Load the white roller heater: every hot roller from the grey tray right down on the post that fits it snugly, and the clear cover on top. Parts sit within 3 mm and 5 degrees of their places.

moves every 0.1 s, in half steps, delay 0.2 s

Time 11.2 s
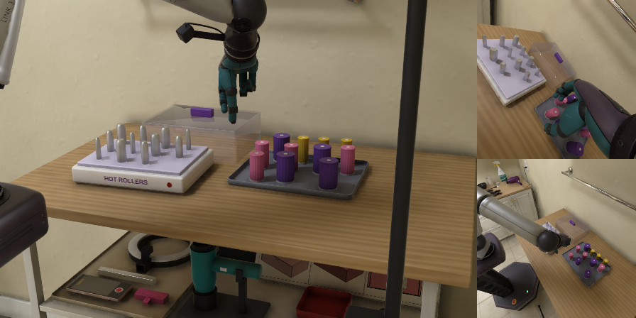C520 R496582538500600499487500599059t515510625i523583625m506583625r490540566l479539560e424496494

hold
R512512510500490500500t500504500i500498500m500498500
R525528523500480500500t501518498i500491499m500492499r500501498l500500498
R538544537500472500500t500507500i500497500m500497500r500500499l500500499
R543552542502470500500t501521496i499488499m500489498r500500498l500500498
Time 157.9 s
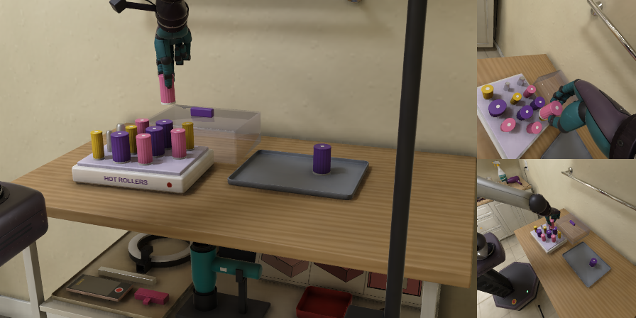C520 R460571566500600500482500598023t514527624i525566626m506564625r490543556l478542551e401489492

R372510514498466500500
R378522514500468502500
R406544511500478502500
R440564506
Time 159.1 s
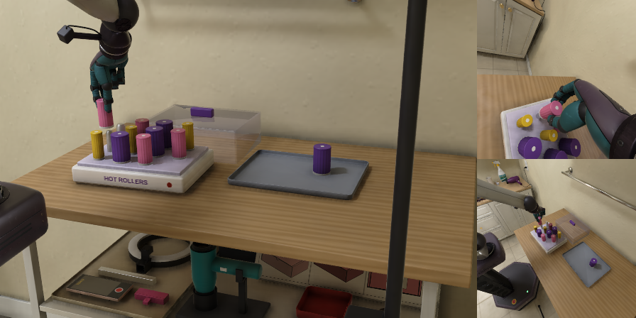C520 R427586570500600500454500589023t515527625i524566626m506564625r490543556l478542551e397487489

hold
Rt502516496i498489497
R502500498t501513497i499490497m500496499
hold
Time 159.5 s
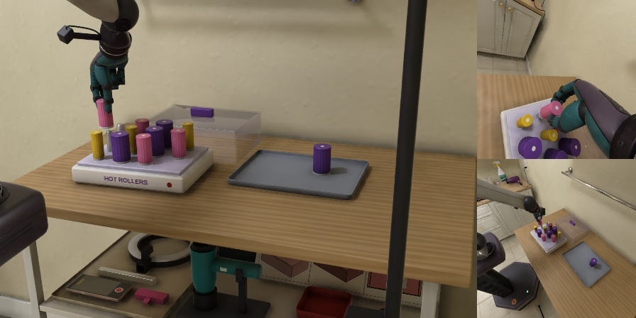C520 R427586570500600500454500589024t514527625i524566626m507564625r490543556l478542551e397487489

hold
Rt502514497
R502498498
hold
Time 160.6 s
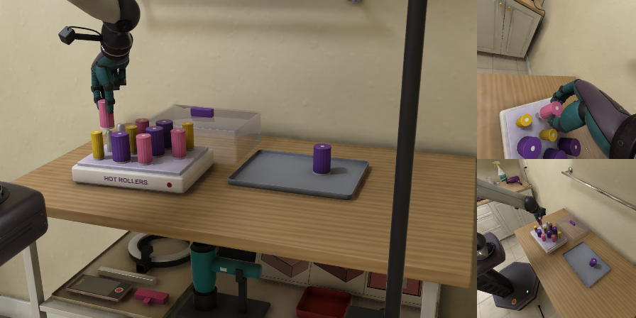C520 R427586571500600500454500589024t513526625i525566626m507565625r490543556l478542551e397488490

R502514502
R502514498
R500514498
R500514498
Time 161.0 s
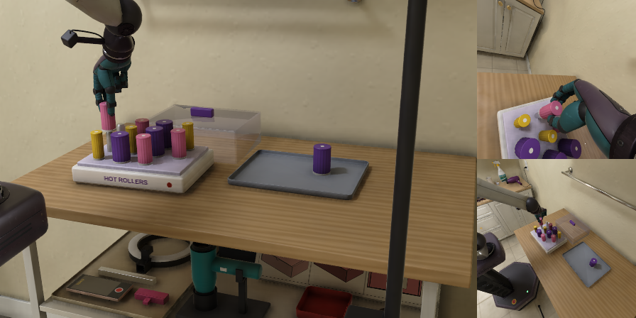C520 R428588572500600500454500589024t515526624i525566626m507564625r490543556l478542551e398488492

R500514498
R500514498
R500514498
R500514498
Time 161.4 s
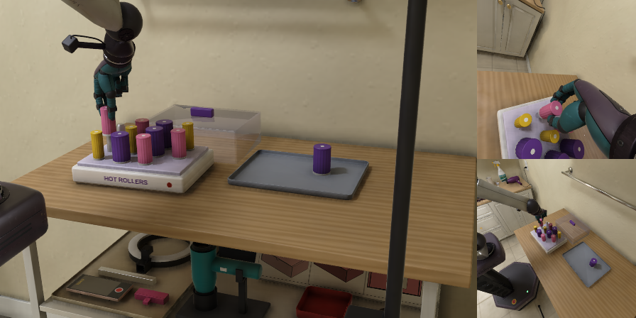C520 R428591572500600500454500589024t515526624i525566626m507564625r490543556l478542551e399489493

R500514498
R500514498
R500514498
R500514498t502515497i497489497
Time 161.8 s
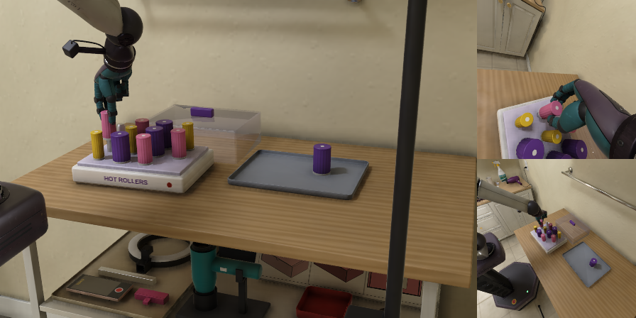C520 R428593572500600500454500589024t515526624i525566626m507564625r490543556l478542551e400489495

R500514498
R500514498m500496498
R500516498t502516496
R502516498
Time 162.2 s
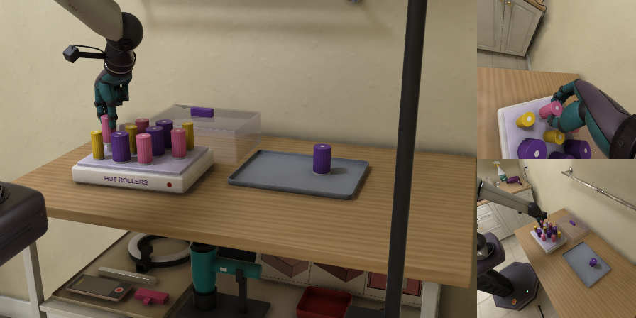C520 R428596572500600500454500589024t515526625i524566626m507564625r490543556l478542551e400490496

R502516498e499504515
R502514498
R500514498
R500514498
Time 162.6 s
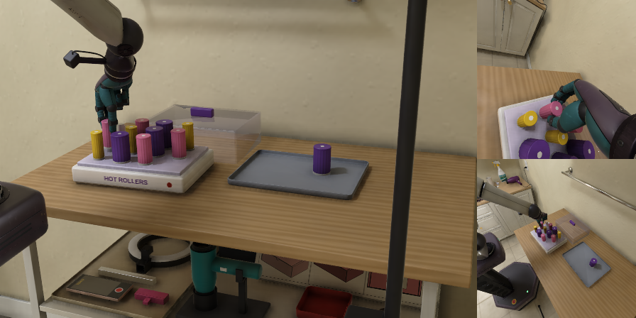C520 R428598572500600500454500589024t515526625i524566626m507564625r490543556l478542551e401490497

R500514498
R500514498
R500498498t501517496
Rt501518495m500496499
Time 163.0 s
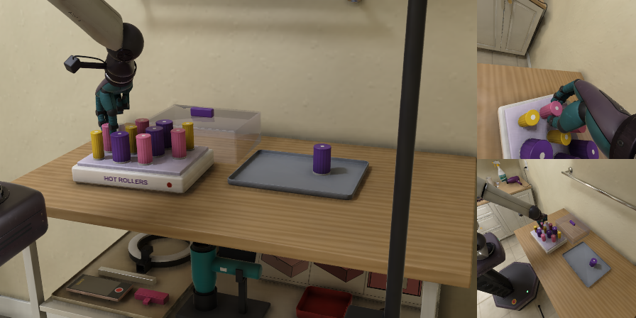C520 R428601572500600500454500589024t515526625i524566626m506564625r490543556l478542551e401491499

hold
Rm500495498
hold
hold
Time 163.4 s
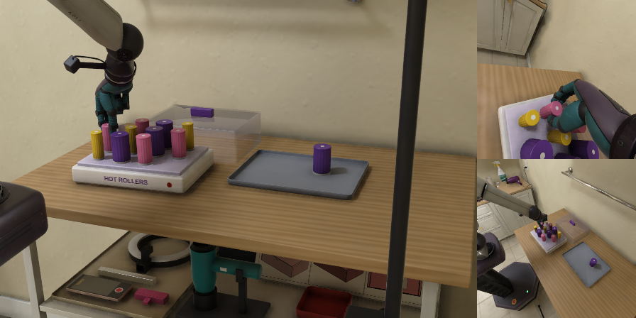C520 R428601572500600500454500589024t514526625i524566626m507564625r490543556l478542551e401491499

Rt502516496i499489497
Rt501507499i499495499m500498500
Rt500499500i500501500m500501500
Rt500497500i499503500m500503500
Rt500496500i500505500m500505500
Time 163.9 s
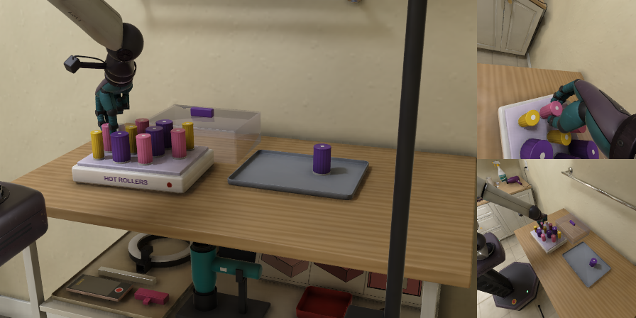C520 R428600572500600500454500589024t514526625i524566626m507564625r490543556l478542551e401491499

Rt500493499i499509499m500510500r500499502l500499501
Rt501495499i500507499m500508500r500498506l501498505
Rt501497500i500503500r500499504l500498503
Rt501500500m500501500r500497504l501498505
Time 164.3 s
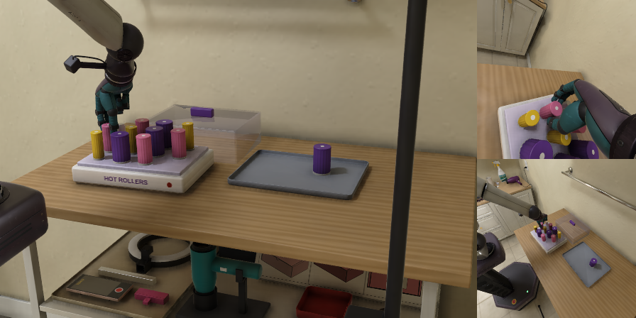C520 R428601572500600500454500589035t514521625i524572626m507570625r490543556l478542551e401491499

Rr500498504l500499504
Rt500501500
Rl500500502
Rr500500502l501500502
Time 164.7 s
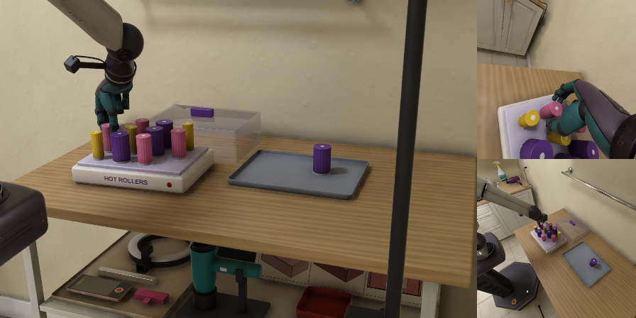C520 R428601572500600500454500589041t515518624i524575626m507575625r490540562l479539557e401491499

hold
Rr500501501
R500494498t500496500i500503500m500503500
R500480498
R500462498t500497500
R504438499
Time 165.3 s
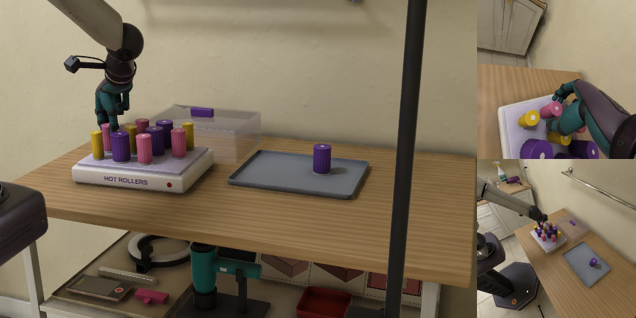C520 R428600572500600500454500589042t515518624i524575626m507575625r490540566l479539560e401491499

R516426499
R550432494500506500500
R584450489500512500500
R611468486500518500500
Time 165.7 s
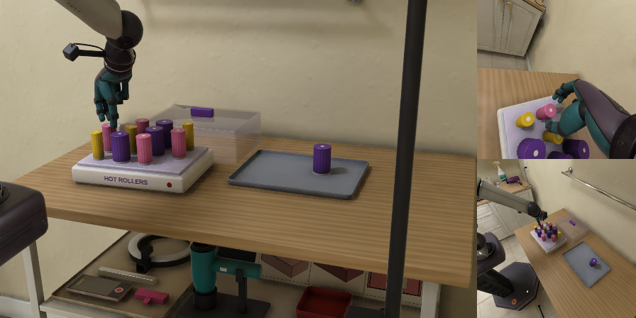C520 R428593572500600500454500589047t515516624i524578626m507578625r490540566l479539560e399489495

R624482485500522500500
R628490486500526500500
R628494488500528500500
R626496487500528500500
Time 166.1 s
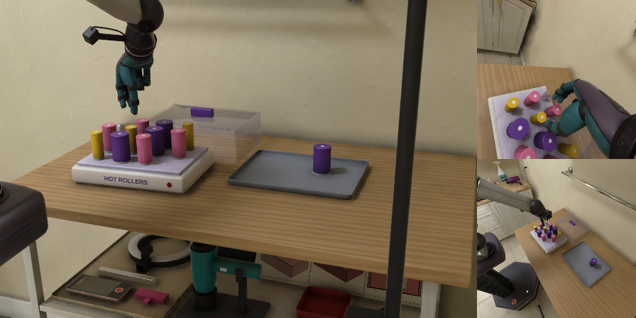C520 R443586571500600500461500592047t515516624i524578626m507578625r490540566l479539560e402490495

R628500486500528500500
R628500486500528500500e549528539
R628500488502528500500e551532541
R630500488502528498500
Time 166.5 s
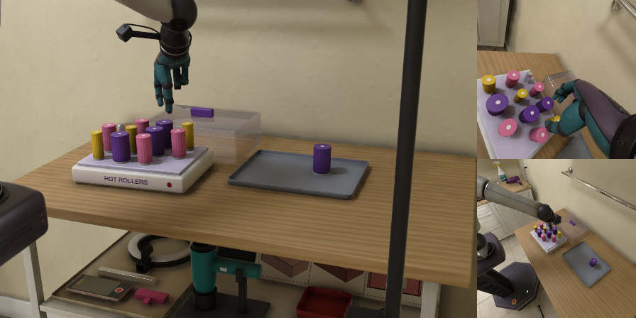C520 R463586569500600500475500597047t515516624i524578626m507578625r490540566l479539560e409493501

R630500488500528498500
R632500488500528498500
R632502488500528500500
R631504490502528500500
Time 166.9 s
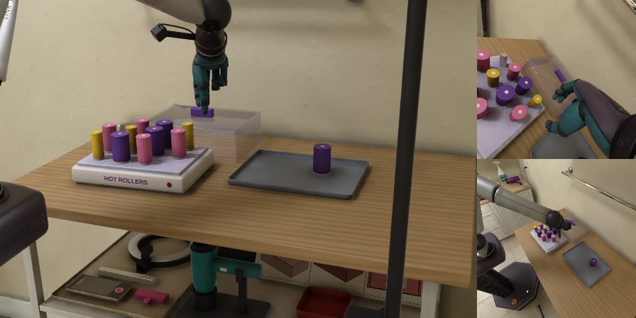C520 R484586567500600500490500600047t515516624i524578626m507578625r490540566l479539560e417498507

R631506490500528500500
R631510492500528498500
R631514490500528498500
R626520489502526498500e575572517
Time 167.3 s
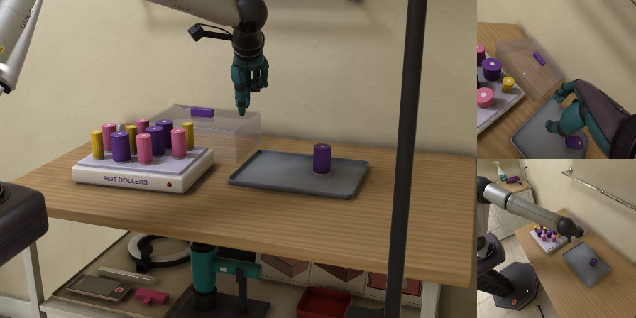C520 R505586566499600500506500600047t515516624i524578626m507578625r490540566l479539560e429506511

R623526483502528498500
R619532482502528498500
R613540481500526498500
R599550486500522500500
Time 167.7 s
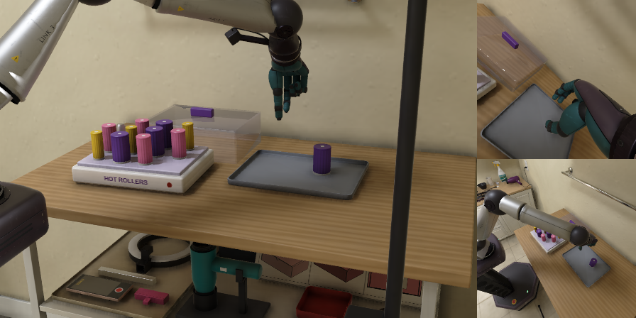C520 R526589564500600499521501598047t515516624i524578626m507578625r490540566l479539560e441517513

R580556490500516500500
R552556494502510500500
R530546496502506498500
R511530496
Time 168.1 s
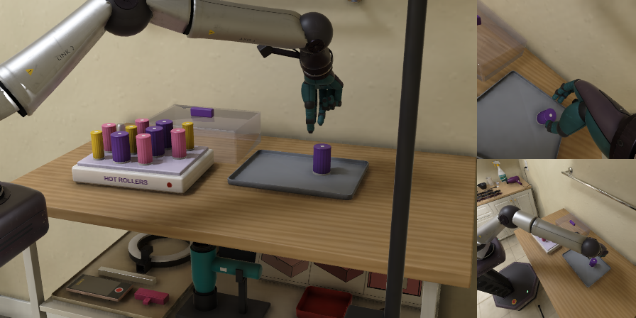C520 R543597561499600499533501594047t515516624i524578626m507578625r490540566l479539560e453530513

hold
hold
hold
hold
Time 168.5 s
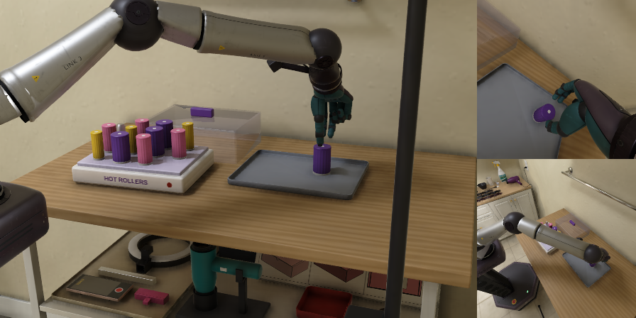C520 R547603561500600500536500593047t515516624i524578626m507578625r490540566l479539560e456535513

hold
hold
hold
R494496501
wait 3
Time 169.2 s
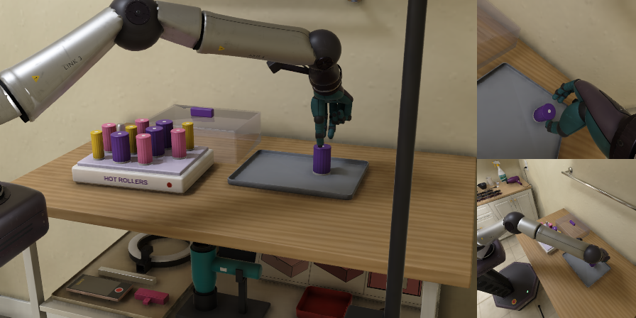C520 R547603561500600500536500593047t515516624i524578626m507578625r490540566l479539560e456535513

R498498498
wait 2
R499502496
R499508496
R499518494
R499528496
R497536496
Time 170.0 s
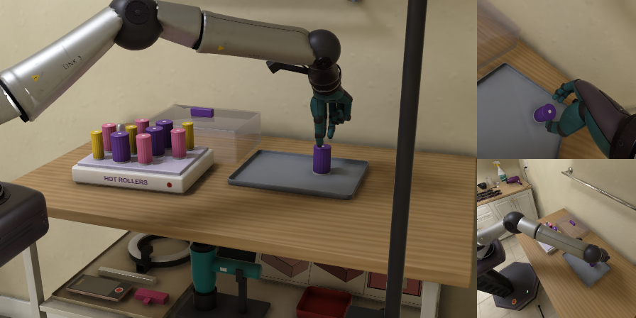C520 R546604561500600500535500593047t515516624i524578626m507578625r490540566l479539560e456534513

R498538498
R498530498
hold
hold
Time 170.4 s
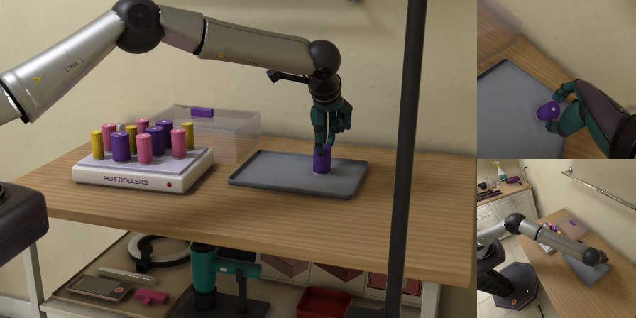C520 R546609561500600500536500593047t515516624i524578626m507578625r490540566l479539560e457536513

hold
hold
Rt500506500i500494500m500495500
R498498498
Ri500494500m500495500
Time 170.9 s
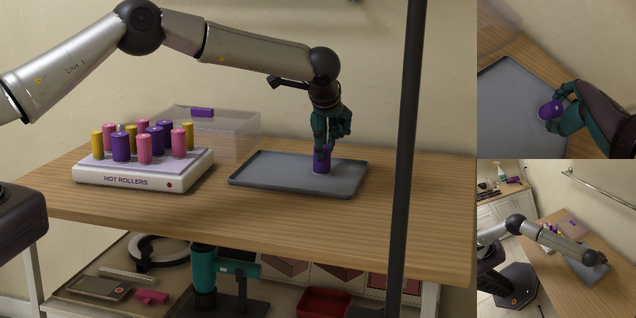C520 R546611561500600500535500593047t515516624i524578626m507578625r490540566l479539560e457537513

Rt500504500i500494500m500495500
Rt500504500i500494500
Rt500499500i500499499m500495500
Rm500495500
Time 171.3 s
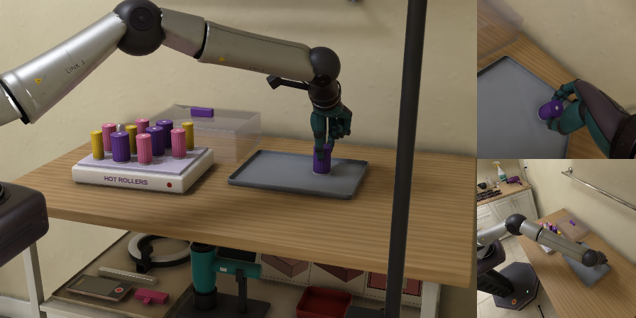C520 R546611560500600500536500593035t515521624i524571626m507572625r490540566l479539560e457537513

Rt501507499i499495499m500499500l500500499
Rt501515497i499492499m500498499r500500497l500500497
Rt501514497
Rt501513497i499492498m499496498r500500497l501500497
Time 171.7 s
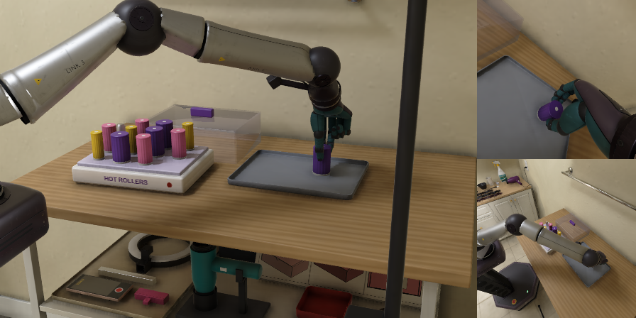C520 R546611560500600500536500593034t515519625i524569625m507568626r490540566l479539560e457537513

Rt501513498m499495498r500500497l501501497
Ri499491498
Rr500500497l500500498
Rr500500497l500500498
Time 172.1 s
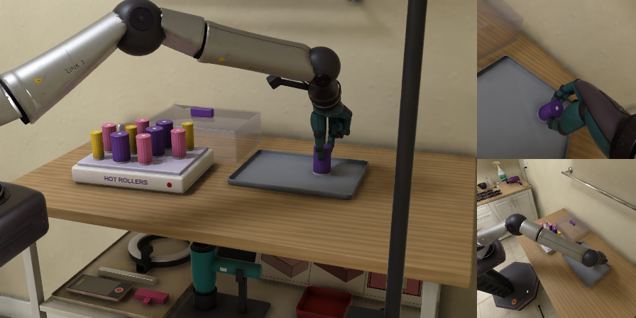C520 R546611560500600500536500593032t515522624i524569625m506569625r490540562l479539556e457537513

hold
Rr500501498l500501498
R496486499
R494470499
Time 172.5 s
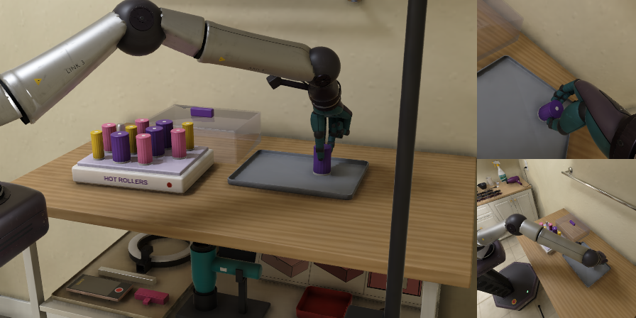C520 R546611560500600500536500593032t514522624i524569625m506569625r491540558l479540553e457537513

R486446501r499501499l500501499e483474506
R476426501e473460508
R462410502
R445398503t502513497r500501499
